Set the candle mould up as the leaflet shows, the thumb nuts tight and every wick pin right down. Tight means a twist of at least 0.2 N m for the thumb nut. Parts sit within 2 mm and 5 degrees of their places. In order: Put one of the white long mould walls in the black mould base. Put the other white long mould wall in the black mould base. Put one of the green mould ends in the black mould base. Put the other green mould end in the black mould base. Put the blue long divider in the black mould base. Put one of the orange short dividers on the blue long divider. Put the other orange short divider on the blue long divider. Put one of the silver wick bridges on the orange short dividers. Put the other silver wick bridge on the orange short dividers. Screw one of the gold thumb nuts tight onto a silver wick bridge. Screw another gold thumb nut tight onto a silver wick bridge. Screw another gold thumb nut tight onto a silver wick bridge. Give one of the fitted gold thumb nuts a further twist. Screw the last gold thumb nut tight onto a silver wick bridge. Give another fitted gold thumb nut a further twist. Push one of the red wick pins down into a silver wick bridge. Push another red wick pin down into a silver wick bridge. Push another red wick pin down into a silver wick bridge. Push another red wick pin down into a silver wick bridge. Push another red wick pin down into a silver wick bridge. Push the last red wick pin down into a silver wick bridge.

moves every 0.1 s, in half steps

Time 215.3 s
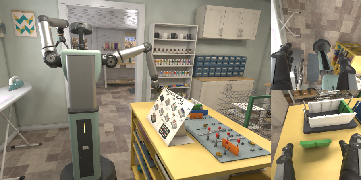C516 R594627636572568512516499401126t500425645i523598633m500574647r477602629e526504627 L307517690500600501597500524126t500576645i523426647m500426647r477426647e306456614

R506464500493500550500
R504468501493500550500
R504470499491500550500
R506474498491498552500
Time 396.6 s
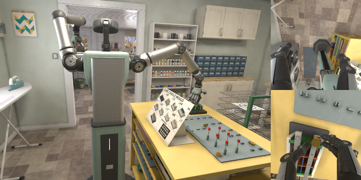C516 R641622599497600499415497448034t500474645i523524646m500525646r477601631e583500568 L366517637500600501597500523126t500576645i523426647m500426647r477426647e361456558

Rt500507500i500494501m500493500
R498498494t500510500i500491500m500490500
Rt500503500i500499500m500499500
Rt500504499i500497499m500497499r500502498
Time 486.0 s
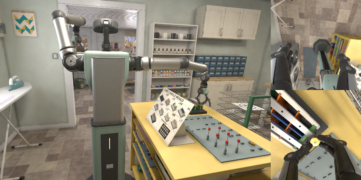C516 R654621598499600501587501451015t500482645i523513645m500515646r477577645e590530560 L365517638500600501597500523126t500576645i523426647m500426647r477426647e360456559

hold
Rt500507498i500496499m500493498
Rt500502499i500499499m500498499
R490498497500498500500t500499500i500501500m500501500
R490498497500496500500
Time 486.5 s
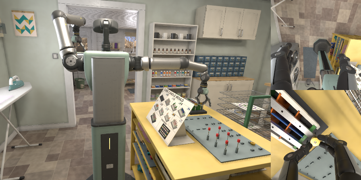C516 R654621598500600501587501452017t500481645i523514645m500516646r477577645e590530560 L365517638500600501597500523126t500576645i523426647m500426647r477426647e360456559

R493498498500488500500t500499500i500501500
R497498497500450500500t500499500m500500499
R501496496500410500500t500497500i500503500m500503500r500503499
R502496495500392500500t500493500i500508501m500508500r500510495
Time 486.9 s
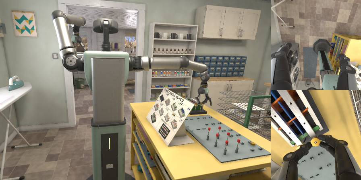C516 R654620598500600501599500486021t500479645i523515645m500518646r477577645e590528562 L365517638500600501597500523126t500576645i523426647m500426647r477426647e360456559

R501498497500388500500t500491499i500509501m500509500r500514493
R501498497500388500500t500493499m500506500r500517490
R499500498500386500500t500497499m500502500
R498500501502390499500t500501500i500502500r500511492
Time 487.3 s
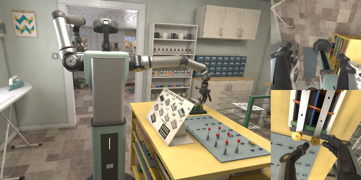C516 R656620598499600501577500564036t500472645i523523646m500526646r477594636e589524565 L365517638500600501597500523126t500576645i523426647m500426647r477426647e360456559

R498498501502388499500t500501500r500508494
R498498501500390500500
R496500501499388498500
R493500505499388498500r500501499
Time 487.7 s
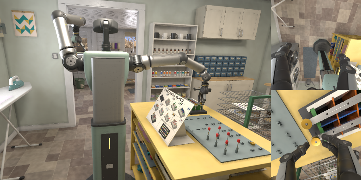C516 R657620600499600501503499600035t500473645i523524646m500525646r477602630e588520568 L365517638500600501597500523126t500576645i523426647m500426647r477426647e360456559

R492498503502388499500
R492498501500386500500
R492498501499386498500
R492500501501386497500r500502498
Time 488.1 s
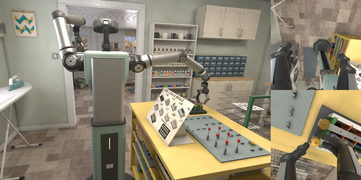C516 R656620601499600500428499569035t500473645i523525646m500525646r477601631e587515570 L365517638500600501597500523126t500576645i523426647m500426647r477426647e360456559

R492498501502388499500
R491498499500390500500
R489498498502386499500
R488498496502388499500
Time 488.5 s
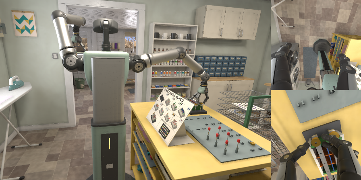C516 R655620602498600501400498492035t500473645i523525646m500525646r477601631e586510573 L365517638500600501597500523126t500576645i523426647m500426647r477426647e360456559

R492498495501388497500
R493500492501388497500
R493498492501388497500
R493498492499388498500
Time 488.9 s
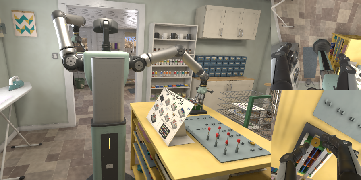C516 R654620601499600501439500421035t500473645i523525646m500525646r477601631e583506577 L365517638500600501597500523126t500576645i523426647m500426647r477426647e360456559

R495500491500386500500
R497500491500388500500
R497500491502396499500
R497500492502434499500
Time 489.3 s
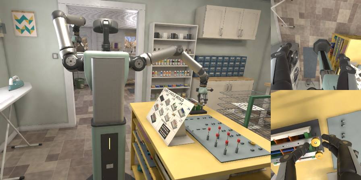C516 R653620600500600500517500401035t500473645i523525646m500525646r477601631e582506582 L365517638500600501597500523126t500576645i523426647m500426647r477426647e360456559

hold
hold
R497498497500500500500
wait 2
Rt500501500i500499500m500499500r500502498
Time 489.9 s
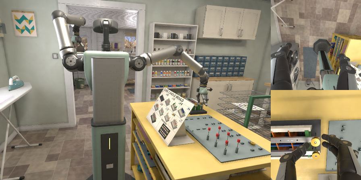C516 R653621599499600500527501404035t500473645i523525646m500525646r477601631e582506583 L365517638500600501597500523126t500576645i523426647m500426647r477426647e360456559

R499500496t500504500i500495500m500496500
Rt500508500i500492500m500492500
Rt500511500i500490500m500490500r500502498
Rt500501500i500499500m500499500
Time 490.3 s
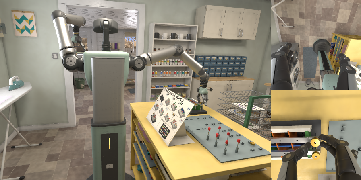C516 R653621599499600501527501404021t500479645i523517646m500518646r477600631e582506583 L365517638500600501597500523126t500576645i523426647m500426647r477426647e360456559

Rt500504499i500498499m500498499r500500499
R497500497t500505498i500498499m500497499r500497503
R497500497500508500500t500504498i500498499m500498499r500494505
R497500499500548500500t500505498i500497499m500497499r500494505
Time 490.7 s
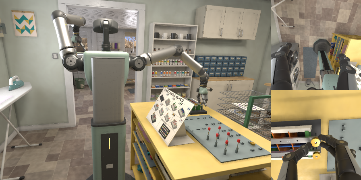C516 R653621599499600500520501402020t500480644i523516645m500518646r477596635e582506583 L365517638500600501597500523126t500576645i523426647m500426647r477426647e360456559

R498500501500588500500m500496499r500494504
R499498503500606500500t500506499i500497500r500495504
R501498502500614500500i500497500m500495499r500496502
R503500501500612500500t500508498i500497499m500494498r500495503
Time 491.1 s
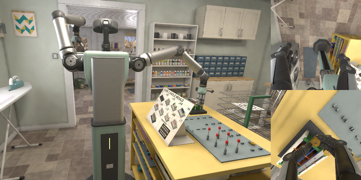C516 R653621601499600501444500417019t500481644i523513645m500518646r477589639e583506578 L365517638500600501597500523126t500576645i523426647m500426647r477426647e360456559

R503500501498612501500t500508497i500497499m500493498
R504498501499612503500t500509497i500497499r500494503
R504498499500612500500t500509497i500496499m500491498r500495503
R503498497500612500500r500495502
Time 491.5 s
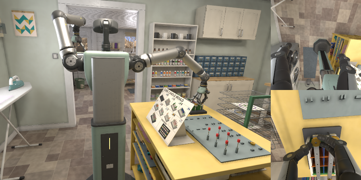C516 R655621602499600501401499487018t500482644i523513645m500518646r477584643e585509574 L365517638500600501597500523126t500576645i523426647m500426647r477426647e360456559

R502498495500612500500r500496502
R502500493498610501500m500490497
R502500493498612501500r500496502
R501500491500612500500
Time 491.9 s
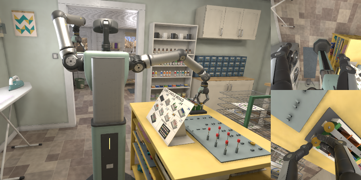C516 R656621601498600501424498565018t500482644i523513645m500518646r477579645e587515571 L365517638500600501597500523126t500576645i523426647m500426647r477426647e360456559

R500498489500612500500
R498498490500612500500
R498500490500612500500
R496500489502614499500
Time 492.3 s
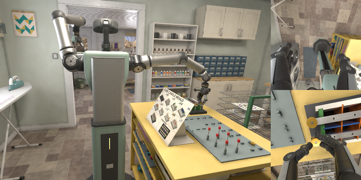C516 R657621600499600502498498600018t500482644i523513645m500518646r477578645e588520568 L365517638500600501597500523126t500576645i523426647m500426647r477426647e360456559

R494498489500612500500
R494498489500610500500
R492500490500610500500
R490500491500614500500
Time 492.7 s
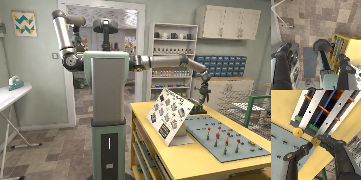C516 R656621598500600502573499569018t500482644i523513645m500517646r477578645e589523564 L365517638500600501597500523126t500576645i523426647m500426647r477426647e360456559

R488500491500612500500
R489500493500612500500
R489500493500606500500
R490500495500566500500
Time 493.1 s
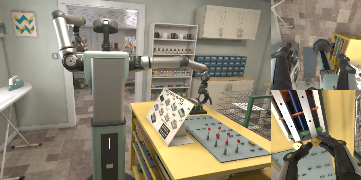C516 R655621598501600501600499498018t500481644i523512645m500517646r477578645e590527561 L365517638500600501597500523126t500576645i523426647m500426647r477426647e360456559

R492500496500524500500
R494500496
Rt500505499i500499500m500494498
Rm500495498
Rt500502500m500498500
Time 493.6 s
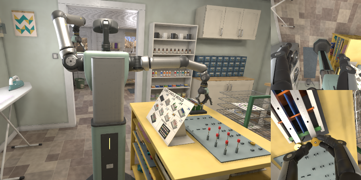C516 R655621598501600501600500494018t500481645i523513646m500517646r477578645e590527561 L365517638500600501597500523126t500576645i523426647m500426647r477426647e360456559

R494500496500496500500t500500499i500500499m500501500
Ri500501500
R494500496500488500500t500500499m500501500
R497500497502452499500t500499500i500502500m500501500
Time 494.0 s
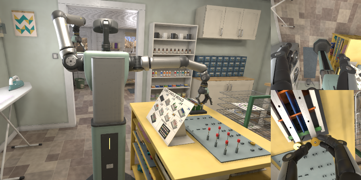C516 R655621598501600501600499503021t500479644i523513645m500518647r477578645e590527561 L365517638500600501597500523126t500576645i523426647m500426647r477426647e360456559

R499498496502412499500t500497500i500503500m500503500
R499498498500392500500t500493500i500509500m500507500r500508496
R500498500500386500500t500493500i500509501r500514492
R499500503500386500500t500496500i500508501r500517489
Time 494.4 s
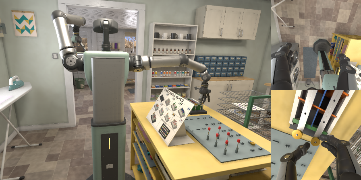C516 R656620599500600502568499573032t500474645i523521646m500524647r477586641e589524564 L365517638500600501597500523126t500576645i523426647m500426647r477426647e360456559

R498500501499386498500r500516489
R496500501502388499500r500511492
R497498503502388499500i500502500r500507495
R494498502499388498500r500505496
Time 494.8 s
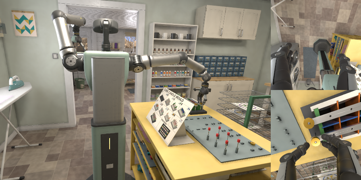C516 R657621600498600502490497599034t500473645i523524646m500525647r477600631e588520567 L365517638500600501597500523126t500576645i523426647m500426647r477426647e360456559

R492498503499386498500
R492498503502386499500
R492500503502388499500
R492498501499388498500
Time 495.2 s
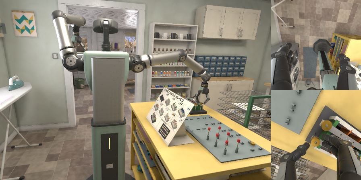C516 R656621601498600501419497559034t500473645i523525646m500525647r477602630e587515570 L365517638500600501597500523126t500576645i523426647m500426647r477426647e360456559

R491498499499388498500
R489498498502386499500
R489500498502390499500
R490498495502390499500
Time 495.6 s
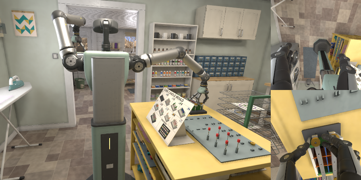C516 R654621602498600500402498479034t500473645i523525646m500525647r477602629e585510574 L365517638500600501597500523126t500576645i523426647m500426647r477426647e360456559

R492498495499386498500
R491498493499386498500
R491498493502390499500
R495498491502390499500
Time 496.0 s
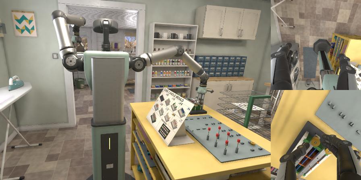C516 R653620601499600499450499413034t500473645i523525646m500525647r477602629e583506578 L365517638500600501597500523126t500576645i523426647m500426647r477426647e360456559

R497500491502388499500e500520523
R497500491501388497500
R497500491501388497500
R498500490499386498500
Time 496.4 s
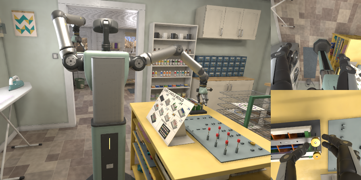C516 R653621599501600500532499405034t500473645i523525646m500525647r477602629e582505583 L365517638500600501597500523126t500576645i523426647m500426647r477426647e359456559

R499500492500396500500
R500500494500434500500
hold
hold
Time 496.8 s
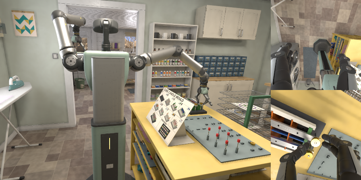C516 R654621599501600500566499425034t500473645i523525646m500525647r477602629e581507586 L365517638500600501597500523126t500576645i523426647m500426647r477426647e359456559

hold
R497500497500500500500t500503500i500497500m500497500
R499500496500498500500t500506500i500494500m500493500
Rt500510500i500490500m500490500
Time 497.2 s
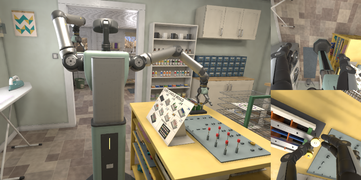C516 R654621599501600500566499425028t500476645i523522646m500521647r477602629e582507586 L365517638500600501597500523126t500576645i523426647m500426647r477426647e359456559

Rt500506500i500496500m500496500
Rt500503499i500498499m500498499r500499501
Rt500505498i500498499m500497498r500494505
Rt500508497i500496498m500495498
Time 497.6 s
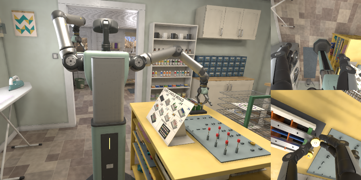C516 R654621599501600500566499425021t500479645i523517646m500518646r477600632e582507586 L365517638500600501597500523126t500576645i523426647m500426647r477426647e359456559

R499498496500508500500m500495498r500494505
R497498499500548500500t500509497i500495499m500494498r500494505
R496498501500590500500t500509497m500493498r500493505
R496498501500608500500r500493505
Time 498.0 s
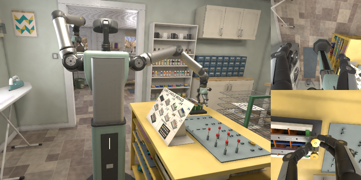C516 R653621599500600499528499404019t500480644i523513644m500517646r477592638e582507584 L365517638500600501597500523126t500576645i523426647m500426647r477426647e359456559

R497498503500612500500t500509497i500498500m500492498r500493504
R499498503500612500500r500493504
R501498502500612500500t500510497i500498499
R501498502501614502500m500491498r500494503
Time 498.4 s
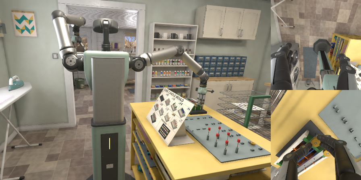C516 R653621601499600500447499415019t500481644i523512645m500518646r477585642e583506579 L365517638500600501597500523126t500576645i523426647m500426647r477426647e359456559

R503498501501614502500i500498499r500495503
R504498499500614500500r500495502
R504498499498612501500
R503500497498612501500
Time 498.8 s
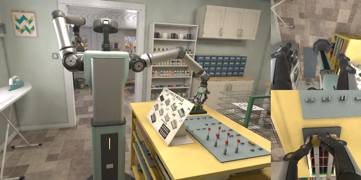C516 R655621602497600500401497484019t500482644i523512644m500518647r477579644e585510574 L365517638500600501597500523126t500576645i523426647m500426647r477426647e359456559

R502500495500610500500t500508497i500497499m500489496r500498501
R502498493500612500500
R502498493500610500500
R501500491500612500500
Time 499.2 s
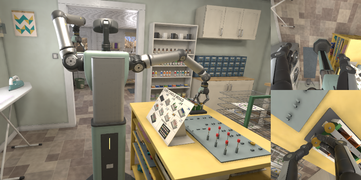C516 R656621601498600502422497563018t500482644i523512644m500518647r477578645e587515570 L365517638500600501597500523126t500576645i523426647m500426647r477426647e359456559

R501498491500612500500
R498498490498612501500
R498500490498614501500
R497498491500610500500
